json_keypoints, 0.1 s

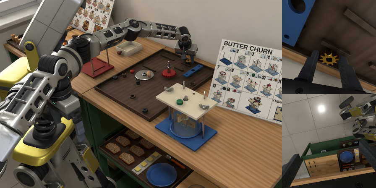R 249 -198 332, 0 0 -100, -91 41 0, 110. L 368 767 35, 3 39 -92, -100 9 0, 39. Base. Camera 756 -806 970, -33 75 -58, 93 35 -7
{"right": {"points": [249.7, -198.1, 451.6, 308.8, -224.9, 331.5, 190.1, -171.9, 331.6]}, "left": {"points": [363.7, 720.2, 145.6, 338.6, 769.1, 35.0, 397.1, 764.1, 35.1]}, "base": [0.0, 0.0, 0.000]}

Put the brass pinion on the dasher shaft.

{"left": {"points": [363.4, 720.4, 145.6, 340.9, 769.1, 34.9, 394.4, 764.5, 35.0]}}
